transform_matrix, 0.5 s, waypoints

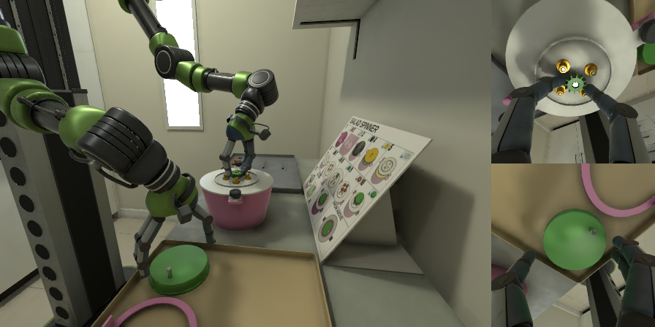R 510 -259 49, 0 0 -100, -64 -77 0, 116, tips 0 -67 145, 12 66 147, -12 66 147. L 554 -17 138, -14 -4 -99, -43 -90 10, 41, tips 0 26 147, 12 -19 147, -12 -46 147. Base. Camera 727 -580 336, -24 93 -29, 97 25 -1
right matrix: 0.772 -0.635 0.004 0.510 -0.635 -0.772 -0.001 -0.259 0.004 -0.001 -1.000 0.049; gripper: 0.116; thumb: 0.000 -0.067 0.145; index: 0.012 0.066 0.147; middle: -0.012 0.066 0.147
left matrix: 0.891 -0.434 -0.137 0.554 -0.443 -0.896 -0.040 -0.017 -0.105 0.096 -0.990 0.138; gripper: 0.041; thumb: 0.000 0.026 0.147; index: 0.012 -0.019 0.147; middle: -0.012 -0.046 0.147
base: 0.000 0.000 0.000

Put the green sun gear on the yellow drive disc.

right matrix: 0.772 -0.635 0.003 0.510 -0.635 -0.772 -0.002 -0.259 0.004 -0.001 -1.000 0.049; index: 0.012 0.065 0.147; middle: -0.012 0.065 0.147
left matrix: 0.904 -0.408 -0.131 0.553 -0.417 -0.908 -0.047 -0.018 -0.100 0.097 -0.990 0.136; gripper: 0.039; thumb: 0.000 0.025 0.147; index: 0.012 -0.018 0.147; middle: -0.012 -0.045 0.147
